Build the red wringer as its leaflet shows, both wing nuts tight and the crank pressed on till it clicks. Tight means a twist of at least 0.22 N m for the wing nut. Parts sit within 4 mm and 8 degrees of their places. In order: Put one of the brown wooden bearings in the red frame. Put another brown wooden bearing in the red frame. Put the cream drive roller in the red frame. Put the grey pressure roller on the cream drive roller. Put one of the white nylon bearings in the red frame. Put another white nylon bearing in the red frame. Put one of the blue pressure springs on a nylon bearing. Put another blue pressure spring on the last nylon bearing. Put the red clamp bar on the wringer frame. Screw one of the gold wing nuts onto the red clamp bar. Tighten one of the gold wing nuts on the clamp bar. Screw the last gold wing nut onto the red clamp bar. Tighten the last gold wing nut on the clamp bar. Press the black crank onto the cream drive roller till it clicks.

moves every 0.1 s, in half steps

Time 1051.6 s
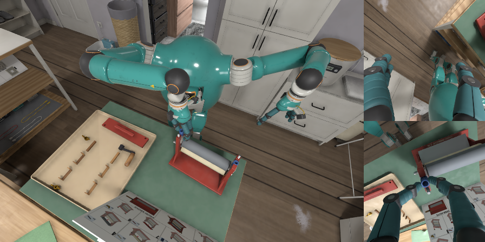C554 R505639339508600496569491428022t500487646i512515649m488537647e432592370 L611650364500600500403500476126t500575645i512426647m488426647e651605425

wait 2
R500502500
R500504500
R500504500
R502504501
R502506501
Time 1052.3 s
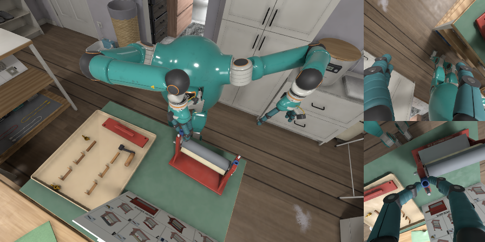C554 R505640339508600496569491428022t500487646i512515649m488537647e432592370 L611650364500600500403500476126t500575645i512426647m488426647e651605425

R500506500
R498506499498500499500
R500506500
R500504500
R500504500
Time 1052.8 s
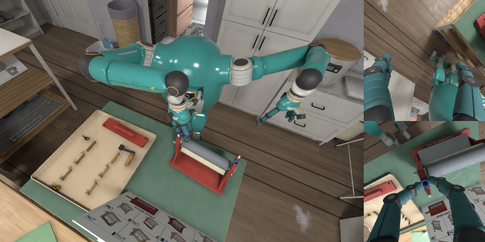C554 R505641339509600495568491428022t500487646i512515649m488537647e431593369 L611650364500600500403500476126t500575645i512426647m488426647e651605425

R500506500
R500506500
R500504500
R500504500
hold
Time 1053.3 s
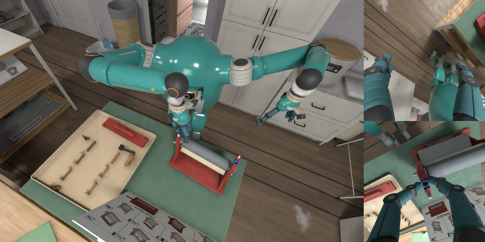C554 R505643339509600495568491428022t500487646i512515649m488537647e431594369 L611650364500600500403500476126t500575645i512426647m488426647e651605425

hold
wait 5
Rt500499500i500497499
Rt500501500i500499500
Rt500499500i500502500m500502500
Rt500498500i500503500m500503500
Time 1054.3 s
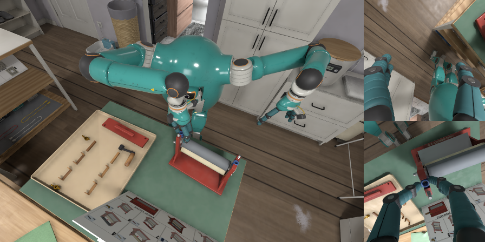C554 R505643339509600495568491428024t500486646i512516649m488538647e431594369 L611650364500600500403500476126t500575645i512426647m488426647e651605425

Rt500496500i500504500m500505500
Rt500488500i500510499m500508500
Rt500484500i500515498m500510500
Ri500512498m500505500
Rm500500499
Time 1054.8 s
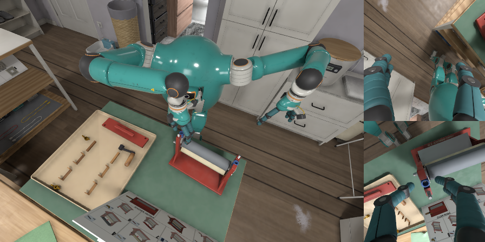C554 R505643339509600495568491428052t500470646i512530647m488548647e431594369 L611650364500600500403500476126t500575645i512426647m488426647e651605425

Ri500502499m500496499
Rm500494500
Rm500494501
Rm500493501
Rm500493500
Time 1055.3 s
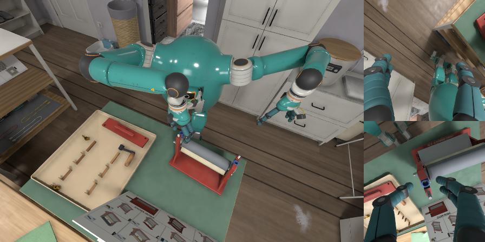C554 R505643339509600495568491428050t500468646i512531647m488539647e431594369 L611650364500600500403500476126t500575645i512426647m488426647e651605425

Rm500493500
R500488500m500493500
R502468501m500495500
R502452501
R500450500
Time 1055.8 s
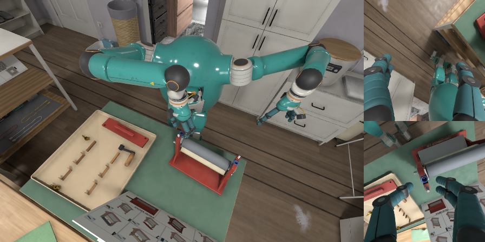C554 R505635339509599495568490428046t500468646i512531647m488532647e432591370 L611650364500600500403500476126t500575645i512426647m488426647e651605425

R498462499
R498482499
hold
hold
R484500506501506503500t500505500i500496500m500495500
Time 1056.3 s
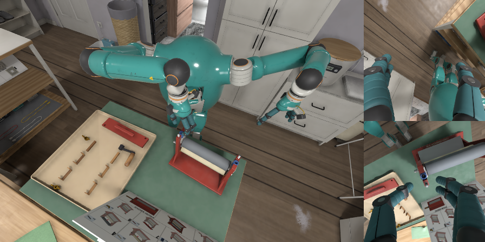C554 R505631339509600495568491427046t500468646i512531647m488531647e433589371 L611650364500600500403500476126t500575645i512426647m488426647e651605425

R464502514504512505500t500506500i500495500e474490517
R442504521506520506500t500506500i500495500m500495500
R427504526506524506500t500505500i500495500m500495500
R423508528506526506500t500502499i500499500m500499500
R426514527506528506500t500507498i500496499m500495499
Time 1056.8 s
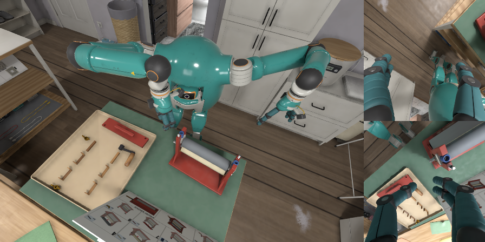C554 R487633345503600498552497415032t500476645i512525646m488525647e421588377 L611650364500600500403500476126t500575645i512426647m488426647e651605425

R432522526504530505500t500501500i500498500m500498500
R437528525502532504500t500504499i500497499m500497499
R440534525502534501500t500498501i500499501m500500501e449508540
R443538524502534501500m500500501e449508543
R446540524502534501500m500500501
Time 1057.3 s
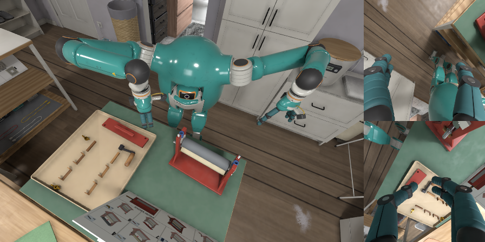C554 R470642352500600500523500403028t500478646i512523647m488523647e406591388 L611650364500600500403500476126t500575645i512426647m488426647e651605425

R446540524500534500500
R444542523500534500500t500499500
R444542523500534500500
R444540525500534500500
R444540525500534500500
